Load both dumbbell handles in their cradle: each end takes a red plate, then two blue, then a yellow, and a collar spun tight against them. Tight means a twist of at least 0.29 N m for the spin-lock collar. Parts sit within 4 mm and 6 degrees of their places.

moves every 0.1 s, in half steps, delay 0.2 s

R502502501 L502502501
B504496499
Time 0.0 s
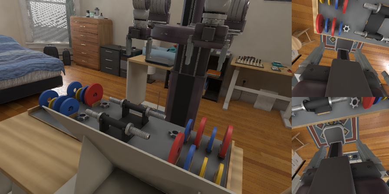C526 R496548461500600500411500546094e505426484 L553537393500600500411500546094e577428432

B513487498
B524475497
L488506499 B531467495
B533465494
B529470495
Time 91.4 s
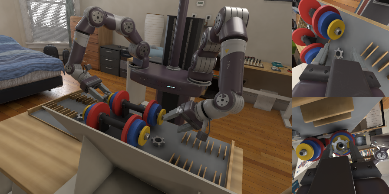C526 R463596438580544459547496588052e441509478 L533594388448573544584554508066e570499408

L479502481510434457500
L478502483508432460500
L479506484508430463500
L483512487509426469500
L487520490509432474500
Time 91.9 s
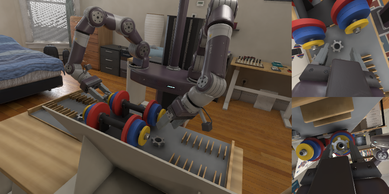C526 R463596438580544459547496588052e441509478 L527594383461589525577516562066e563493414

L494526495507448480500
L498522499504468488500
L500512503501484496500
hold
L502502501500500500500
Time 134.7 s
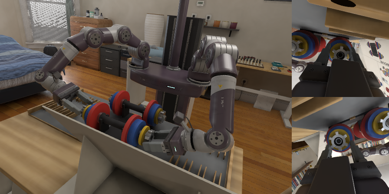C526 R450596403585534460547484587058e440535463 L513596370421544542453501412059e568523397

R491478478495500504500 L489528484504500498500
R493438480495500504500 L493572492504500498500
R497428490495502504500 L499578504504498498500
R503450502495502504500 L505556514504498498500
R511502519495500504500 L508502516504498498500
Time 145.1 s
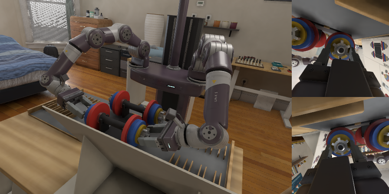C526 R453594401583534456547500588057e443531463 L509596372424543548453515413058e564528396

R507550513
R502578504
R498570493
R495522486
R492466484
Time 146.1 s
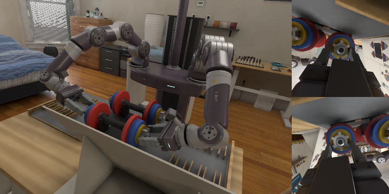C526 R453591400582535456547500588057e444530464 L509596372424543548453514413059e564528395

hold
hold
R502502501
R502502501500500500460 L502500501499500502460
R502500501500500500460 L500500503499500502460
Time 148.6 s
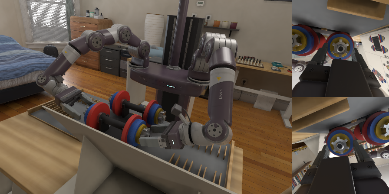C526 R449594403585534460547485587075e441535464 L513594370421544542453499412075e568524397

R483416568e493456522 L563416526e537418528
R497410566 L555412537
R506426555 L540428533
R505446539 L529450525
R503472520 L515474514
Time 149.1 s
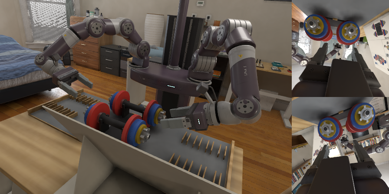C526 R445575419585534459548485587075e442517475 L528574375420544541453498412075e577507404

hold
hold
hold
hold
hold
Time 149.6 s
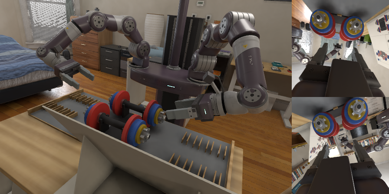C526 R445571421585534460547484587075e443514477 L530571376421544542453498412075e578504406

hold
hold
hold
hold
hold
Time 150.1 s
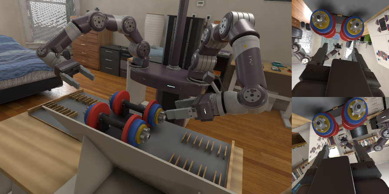C526 R445571421585534460547484587075e443514477 L530571376421544542453499412075e578505406

hold
hold
hold
hold
hold
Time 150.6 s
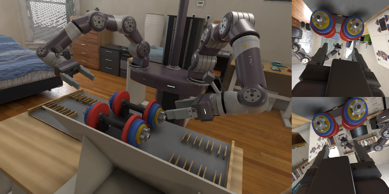C526 R445571421585534460547484587075e443514477 L530571376421544542452499412075e578505406

done
